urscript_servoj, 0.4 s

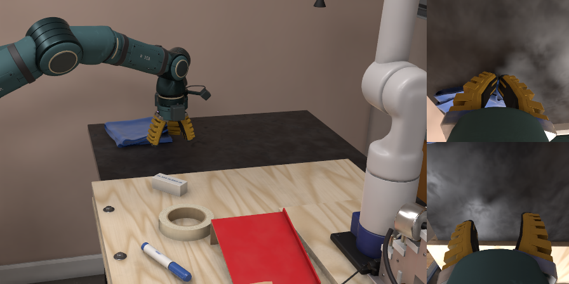R joints -12 60 13 63 -32 68 -66, 664 10 49, 0 0 -100, 98 17 0, 67. L joints 20 71 58 58 -74 85 -169, 708 160 19, 0 0 -100, -33 -94 0, 3. Torso joints 133. Camera 366 -1428 629, 26 89 -37, 96 -27 3
servoj([-0.2104, 1.0550, 0.2234, 1.0944, -0.5648, 1.1905, -1.1469]) # right
rq_move(58) # right
servoj([0.3535, 1.2433, 1.0051, 1.0099, -1.2853, 1.4795, -2.9418]) # left
rq_move(246) # left
set_torso([0.133])

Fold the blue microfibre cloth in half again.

rq_move(61) # right
servoj([0.3506, 1.2377, 1.0063, 1.0074, -1.2803, 1.4858, -2.9439]) # left
rq_move(240) # left
